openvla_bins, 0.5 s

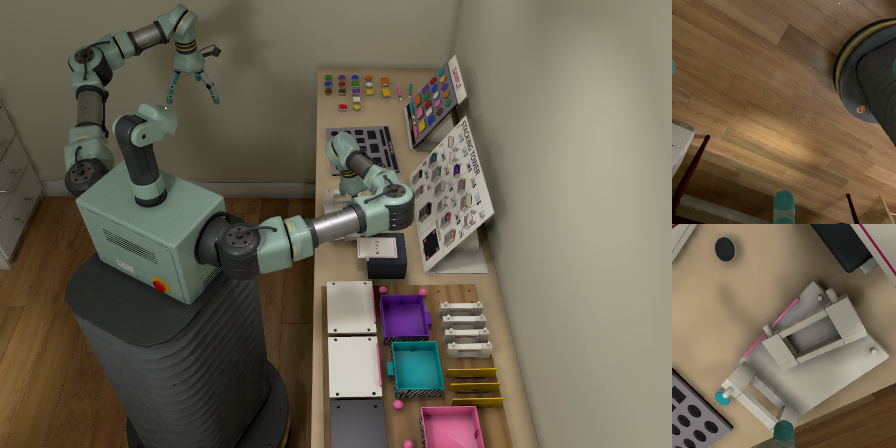R 85 -62 1753, 29 58 76, -91 42 2, 142, tips 0 -87 144, 75 44 144, -75 43 144. L -439 -409 1827, -2 68 74, 88 36 -31, 142, tips 0 82 147, 71 -41 147, -71 -41 147. Base. Camera 1391, 2 -67 -74

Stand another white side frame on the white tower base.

135 135 147 132 201 161 255 128 128 128 128 128 128 128 128 128 127 128 129 128 128 128 255 128 128 128 128 128 128 128 128 128 128 128 128
